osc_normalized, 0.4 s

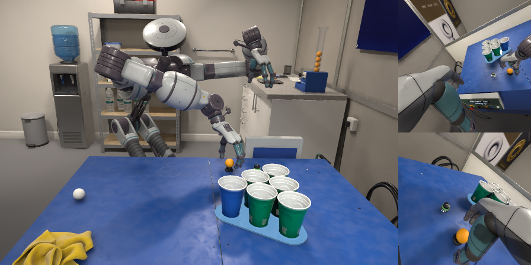R 798 -151 55, -1 1 -100, 99 -17 -1, 88, tips 22 4 153, 30 112 155, 6 112 154. L 696 188 347, -1 0 -100, -96 29 0, 119, tips 21 14 152, 30 -130 154, 6 -130 154. Camera 1474 -1074 579, -65 69 -33, 72 69 2

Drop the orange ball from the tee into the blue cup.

[0.000, 0.000, -0.071, 0.000, 0.000, 0.000, -0.22, 0.000, 0.033, 0.000, 0.000, -0.035, 0.000, 0.000, -0.024, 0.000, 0.000, 0.000, 0.000, 0.000, 0.000, 0.000, -1.00, 0.000, 0.000, 0.000, 0.000, 0.000, 0.000, 0.000, 0.000, 0.000]
